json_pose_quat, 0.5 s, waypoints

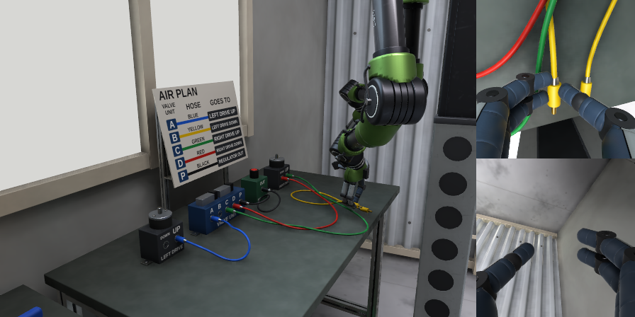R 281 -533 162, 19 -29 -94, 86 51 2, 45, tips 0 -32 146, 12 31 147, -12 30 146. L 163 -20 47, 7 -17 -98, -31 -94 14, 6, tips 0 11 144, 12 -11 147, -12 -13 147. Base. Camera -137 1209 516, 50 -83 -25, -86 -51 -2
{"right": {"position": [0.281, -0.533, 0.162], "rotation": [0.155, 0.490, 0.854, -0.080], "gripper": 0.045, "thumb": [0.000, -0.032, 0.146], "index": [0.012, 0.031, 0.147], "middle": [-0.012, 0.030, 0.146]}, "left": {"position": [0.163, -0.020, 0.047], "rotation": [0.080, 0.983, -0.155, 0.048], "gripper": 0.006, "thumb": [0.000, 0.011, 0.144], "index": [0.012, -0.011, 0.147], "middle": [-0.012, -0.013, 0.147]}, "base": [0.000, 0.000, 0.000]}

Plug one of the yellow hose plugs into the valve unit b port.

{"left": {"position": [0.228, 0.057, 0.070], "rotation": [0.023, 0.853, -0.505, 0.126], "gripper": 0.000, "thumb": [0.000, -0.013, 0.131], "index": [0.012, 0.009, 0.137], "middle": [-0.012, 0.009, 0.137]}}
